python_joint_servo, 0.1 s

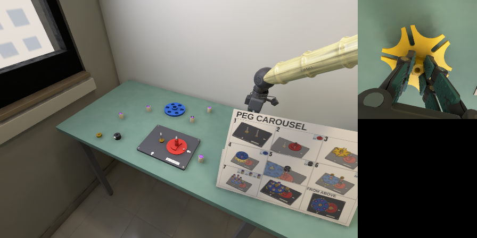R joints 136 38 17 100 127 51 -30, 746 -394 62, 0 0 -100, -83 56 0, 19. Torso joints 576. Base. Head -3 41. Camera 134 -6 613, 76 -4 -65, -5 -100 0
arm.servo_j([2.372, 0.659, 0.293, 1.749, 2.208, 0.892, -0.528])
arm.gripper.move(0.019)
torso.move(0.576)
base.move(0.000, 0.000, 0.000)
head.move(-0.054, 0.707)

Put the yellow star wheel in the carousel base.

arm.servo_j([2.401, 0.634, 0.310, 1.771, 2.226, 0.914, -0.499])
arm.gripper.move(0.010)
